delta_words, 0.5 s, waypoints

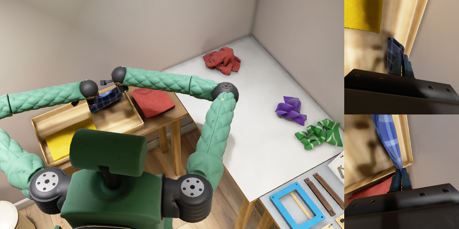R -333 1477 1224, -21 88 42, -41 -47 78, 4. L -478 1478 1148, -22 88 42, -41 -47 78, 4. Base. Camera 1620, -3 82 57, 100 4 0

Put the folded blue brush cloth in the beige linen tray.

R right 32 down 66 near 61 tipaway 2 tipleft 1 close 3 L right 32 down 63 near 63 tipaway 2 tipleft 1 close 3 B500500500
